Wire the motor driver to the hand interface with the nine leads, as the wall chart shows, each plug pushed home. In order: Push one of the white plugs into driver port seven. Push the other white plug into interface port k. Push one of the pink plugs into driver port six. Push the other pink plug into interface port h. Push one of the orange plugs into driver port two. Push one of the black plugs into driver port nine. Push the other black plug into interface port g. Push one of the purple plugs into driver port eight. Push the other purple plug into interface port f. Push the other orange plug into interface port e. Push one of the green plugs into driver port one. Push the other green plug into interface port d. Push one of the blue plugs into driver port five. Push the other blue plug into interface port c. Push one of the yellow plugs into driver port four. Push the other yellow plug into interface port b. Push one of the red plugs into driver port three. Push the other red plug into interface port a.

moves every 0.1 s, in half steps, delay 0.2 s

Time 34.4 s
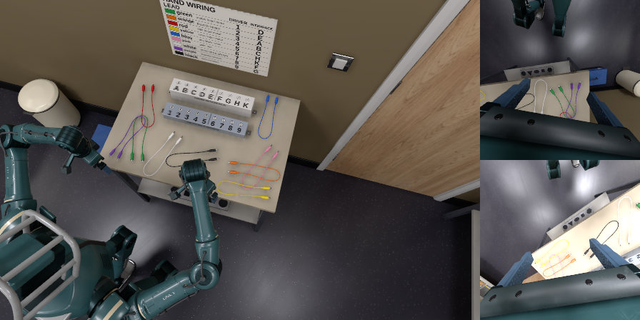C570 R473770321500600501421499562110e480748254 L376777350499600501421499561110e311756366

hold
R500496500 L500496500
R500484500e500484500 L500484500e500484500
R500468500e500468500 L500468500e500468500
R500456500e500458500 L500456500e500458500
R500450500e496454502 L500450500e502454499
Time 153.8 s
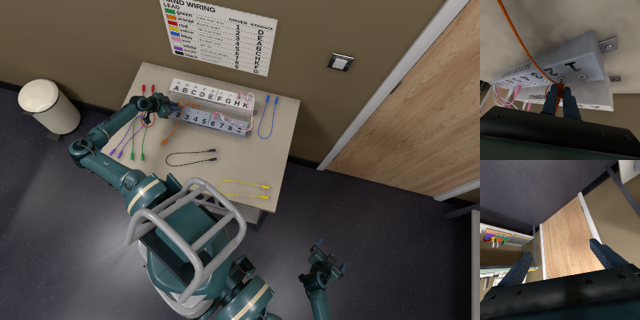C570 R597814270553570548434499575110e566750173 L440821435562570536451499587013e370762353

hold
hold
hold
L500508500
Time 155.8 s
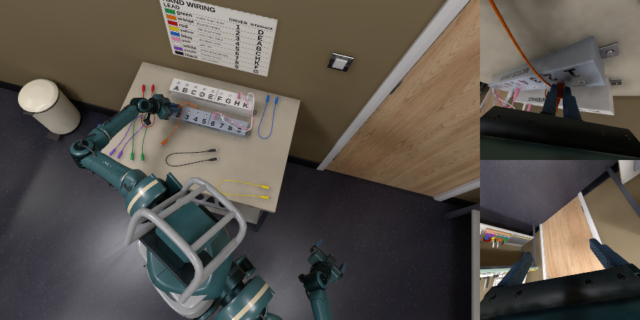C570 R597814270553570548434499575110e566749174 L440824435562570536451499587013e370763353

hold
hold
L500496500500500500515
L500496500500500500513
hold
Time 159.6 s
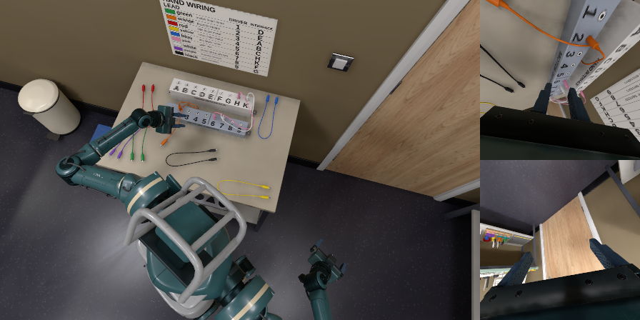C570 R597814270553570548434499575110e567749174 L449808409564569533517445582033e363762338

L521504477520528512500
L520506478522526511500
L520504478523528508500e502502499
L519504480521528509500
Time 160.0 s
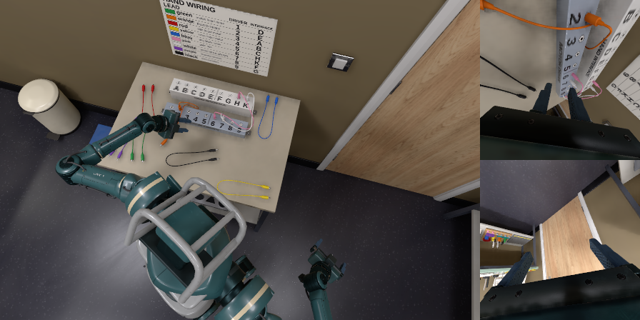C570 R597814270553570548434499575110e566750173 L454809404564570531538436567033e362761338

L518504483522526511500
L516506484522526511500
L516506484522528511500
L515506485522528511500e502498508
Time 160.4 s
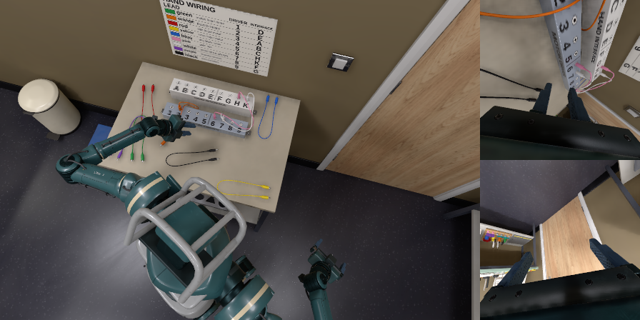C570 R597814270553570548434499575110e566749174 L458810400565570530555429545033e363761339

L516504487523528508500
L516504487523528508500
L516506487521528509500
L516506487521528509500
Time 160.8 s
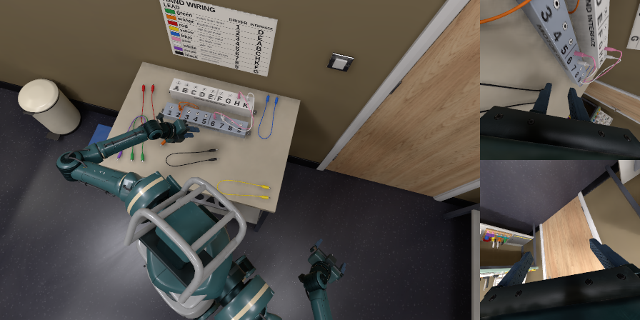C570 R597814270553570548434499575110e566749174 L461811397566569528567428519033e363760341

L514506488521528509500e504498511
L514506488523528508500
L515504490523528508500
L515506490521528509500
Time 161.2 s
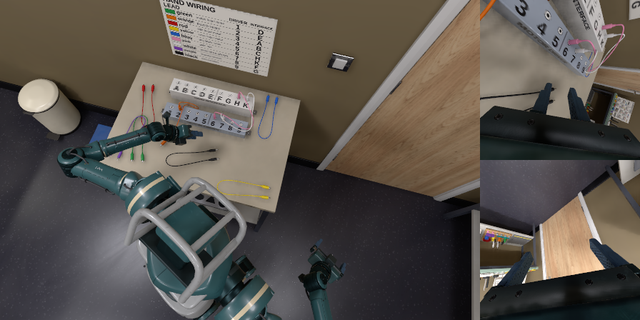C570 R597814270553570548434499575110e566750173 L464812394567570525573432492033e364758344

L514508488521528509500
L514506488522528506500
L512506489522528506500
L510508490523528508500e506496511
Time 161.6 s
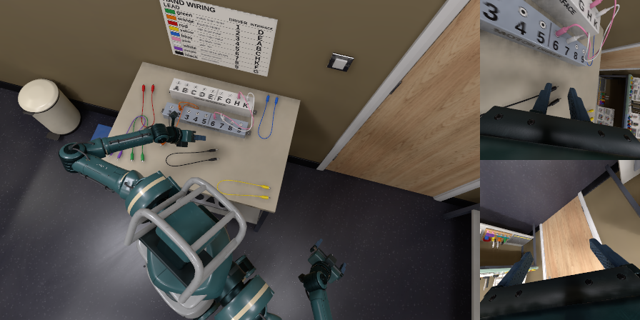C570 R597814270553570548434499575110e566750173 L468814391568570522573441465033e365756347

L511506492522528506500
L512506493522528506500e510478522
L511510492522528506500
L511508492522528506500e513476525
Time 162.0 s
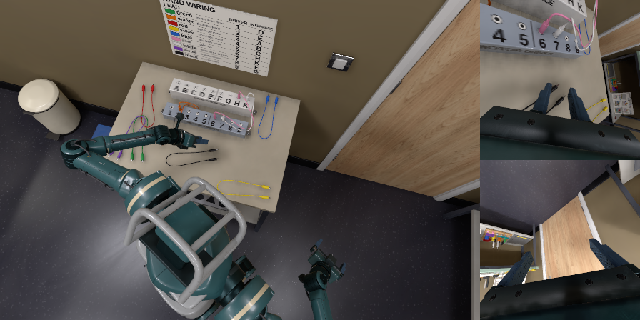C570 R597814270553570548434499575110e567749174 L470815389568570519565453441033e367754350

L511506494522530506500
L510508492521530505500
L509508495521528505500
L507508496521528505500
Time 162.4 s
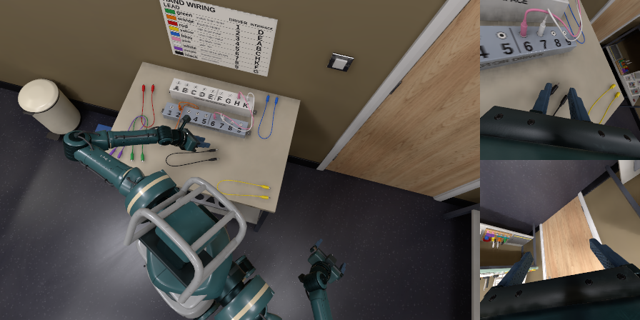C570 R597814270553570548434499575110e567749174 L473817388569571516551467421033e369749355

Re499500498 L507508496521528505500e512484518
Re499500498 L505506497518522504500e515476519
L503506496513514502500e517468518
L502504499508512502500e518466520
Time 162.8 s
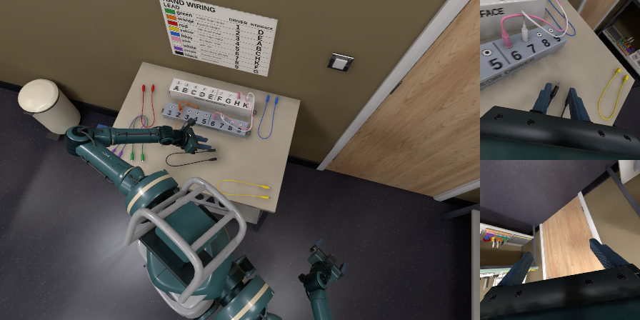C570 R597814270553570548434499575110e566749174 L475819387569571512534483408033e372747359

L504504498508512502500e521466522
L502504499510512501500e522466520
L501504497510512501500e521468518
L504504498510514501500e524472519
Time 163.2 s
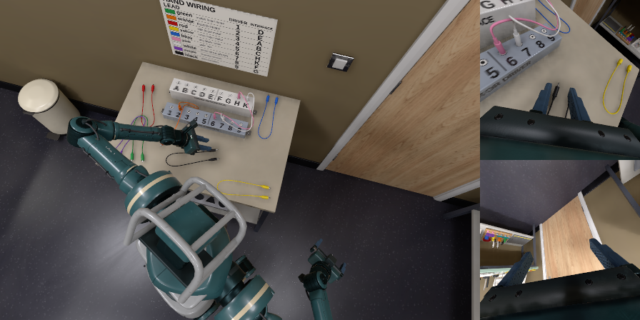C570 R597814270553570548434499575110e567749174 L475819386570571511525490404033e376740363

L504504498510516501500
L502506499508514502500
L500502500505508502500
hold
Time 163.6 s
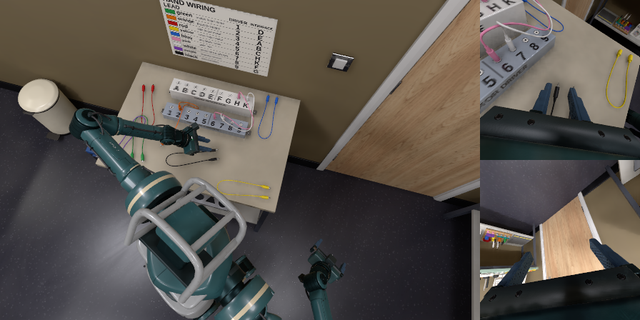C570 R597814270553570548434499575110e566750173 L476820386570571509514498401033e381734367

hold
Re505488504 L505522502500500500497
L510544501500500500493
L511550503
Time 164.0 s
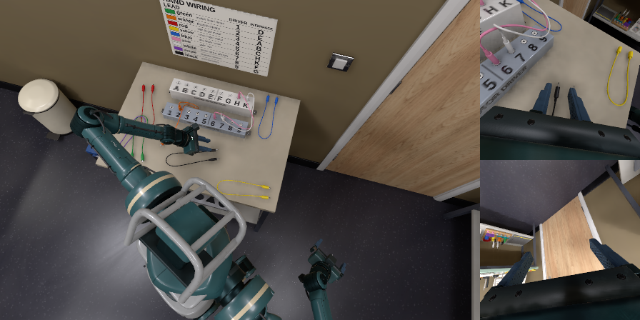C570 R597814270553570548434499575110e566750173 L476821386570571509512500401032e382732369

L508546502
L507534501500498500500
L503524501
L500516500
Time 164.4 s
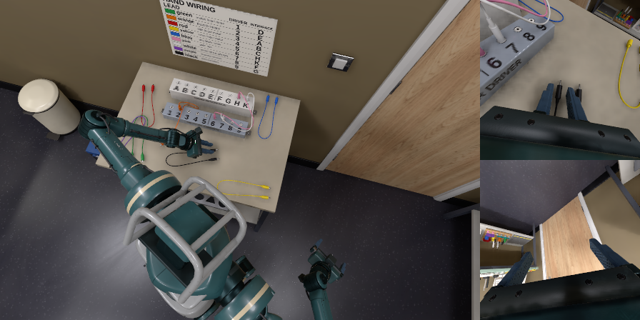C570 R597814270553570548434499575110e567748174 L478831386570571508512500401026e383743371

L499508498
L500502500
hold
hold
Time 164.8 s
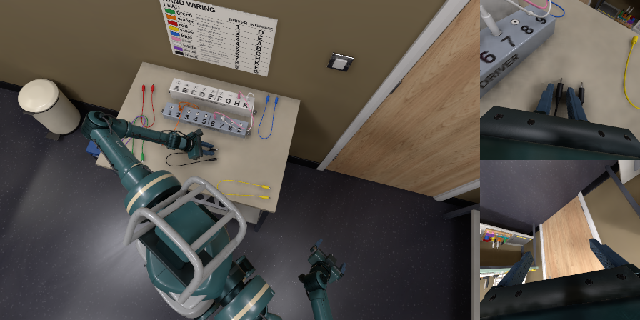C570 R597814270553570548434499575110e567748174 L478834386570571509513500401026e384746372

L500500500500500500475
hold
hold
hold
hold
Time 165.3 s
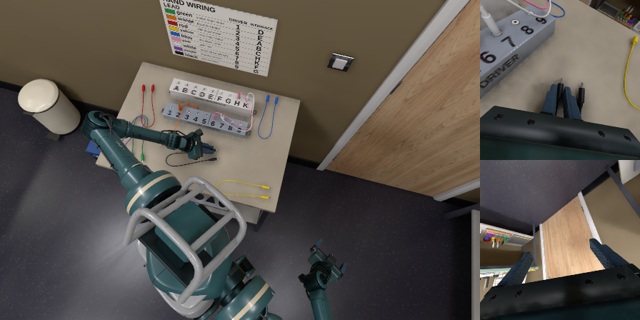C570 R597814270553570548434499575110e567748174 L478834386570571509513500401011e384746372

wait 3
L504478500490488499500
L512458500480476497500
L514454501477472496500
L516460500479470495500
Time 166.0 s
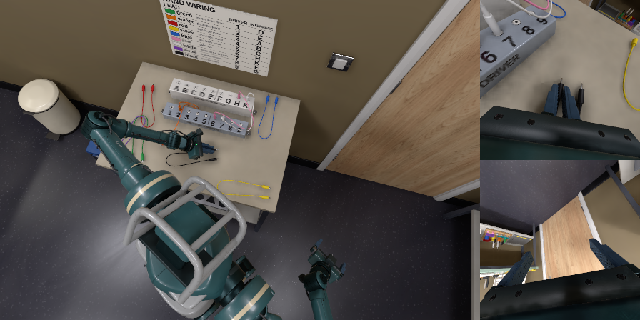C570 R597814270553570548434499575110e567748174 L479832386570571509516497401010e384745372

L516466500479470495500
L515472503479472495500
L515476503479472495500
L518478504479470495500
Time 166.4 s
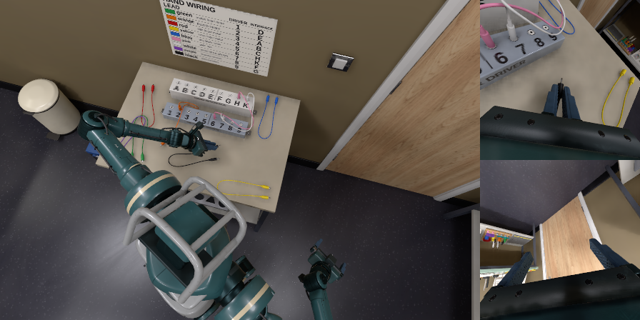C570 R597814270553570548434499575110e567748174 L482823387569571513538480410010e382742371

L520478503478470494500
L519480506478470494500
L519480506481470494500
L519480506481472494500
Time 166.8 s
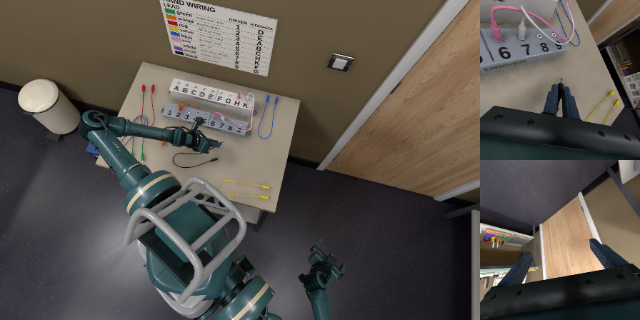C570 R597814270553570548434499575110e567748174 L486818387569571517555464425010e383743371

L519482506480470493500
L519484506480470493500
L520482507480470493500
L520484507480470493500
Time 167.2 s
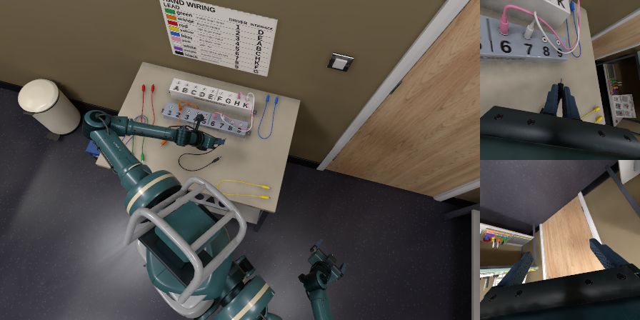C570 R597814270553570548434499575110e567748174 L490814388568570522568451446010e384745372

L518486508480472493500
L518486508479472491500
L518488508481470490500
L518488508482470492500
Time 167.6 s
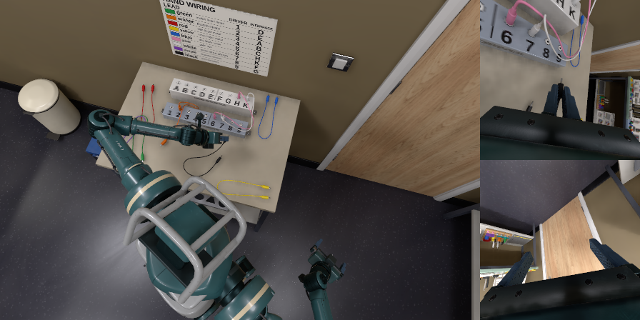C570 R597814270553570548434499575110e567748174 L494811390566570526575440471010e387748375

L516488509482470492500
L515490510481470490500
L515490510481470490500
L515490510481470490500
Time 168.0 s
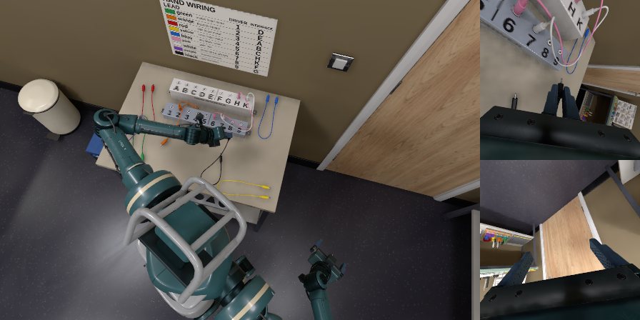C570 R597814270553570548434499575110e567748174 L498808392564570531574433498010e391751377

L512492509484470491500
L510492510483470489500
L508492511483470489500
L510492510483472489500
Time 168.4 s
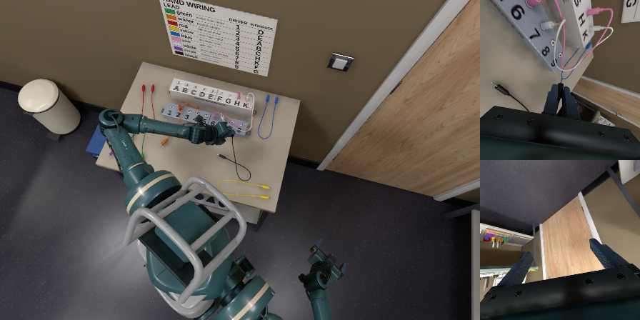C570 R597814270553570548434499575110e567748174 L501806394562570536566429524010e394754379

L510492510483472489500
L508494510482470487500e513502507
L508494510483470486500
L508494511484470488500
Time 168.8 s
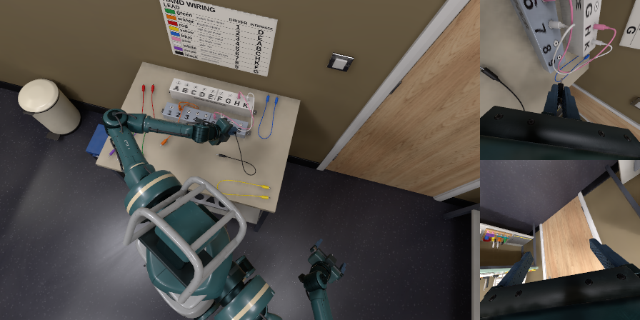C570 R597814270553570548434499575110e567748174 L503804396560570540552429548010e397756380

L508496511483470489500
L508494511482470487500
L506494511483470486500
L506496511486472487500
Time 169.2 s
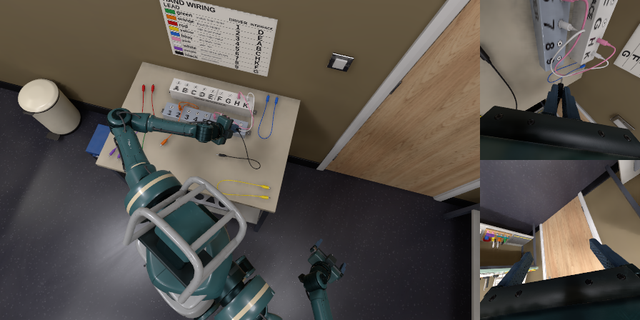C570 R597814270553570548434499575110e567748174 L505803399557570544531432567010e400758382

L507496512485472485500
L508496511483470486500
L507494512483470486500
L507494512485470485500
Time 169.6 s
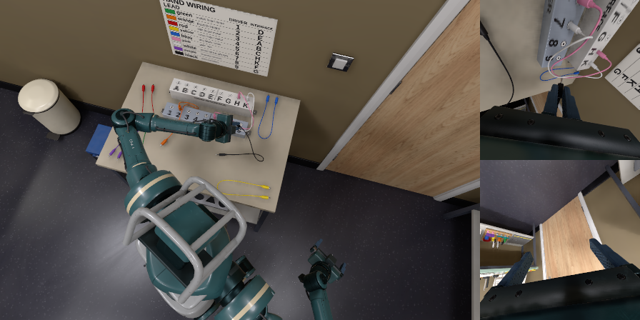C570 R597814270553570548434499575110e567748174 L507802401554569548508439579010e403760382

L506496511485470485500
L507496512487470484500
L507496512487470484500
L505498513487470484500
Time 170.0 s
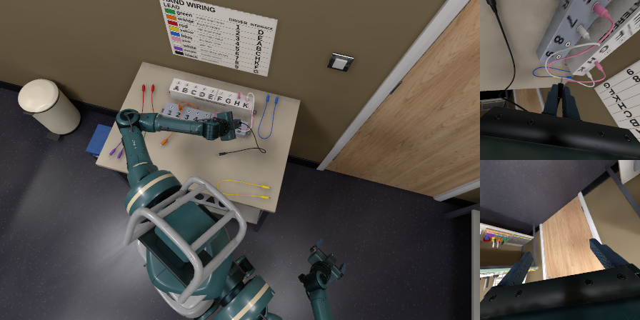C570 R597814270553570548434499575110e567748174 L508801404550570551482450585010e406762383

L505498513487470484500
L505498513487472484500
L505500513487472484500
L505500513487470484500
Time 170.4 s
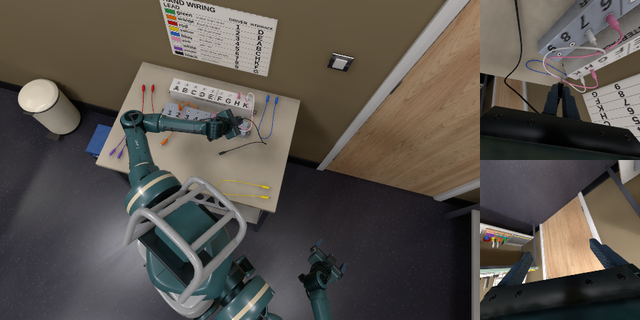C570 R597814270553570548434499575110e567748174 L510800407546570555457463582010e410765384

L502504512487470484500e513506502
L503508514489470483500
L501510515489470483500
L501514515488470482500
